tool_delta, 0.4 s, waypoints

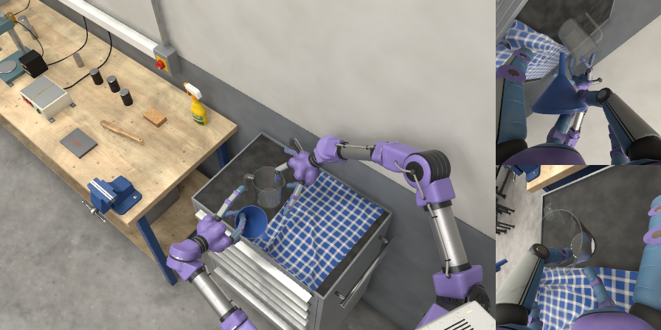R 28 1519 1020, -62 78 4, 78 62 -4, 38, tips 0 -28 179, 146 0 157, 0 30 179, -147 0 157. L -135 1398 807, 62 33 71, -77 9 63, 0, tips 0 8 178, 115 0 177, 0 -8 178, -116 0 176. Camera 1640, -6 81 59, 100 7 0

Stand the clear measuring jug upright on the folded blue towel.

R500501500501500500485t500508500i500500500m500492500r500500500 L500500501500501500501t500488493i500500500m498521486r500500500
